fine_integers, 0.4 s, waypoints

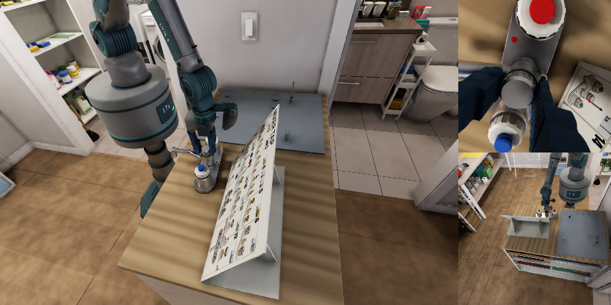R 459 -258 96, 0 0 -100, 100 10 0, 34. Base. Camera 694 -761 615, -23 68 -70, 97 24 -8
45917,-25770,9592,21120,23247,-1,3439,0,0,0

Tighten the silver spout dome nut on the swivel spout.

46015,-26158,9592,23911,20296,104,2147,37,71,1
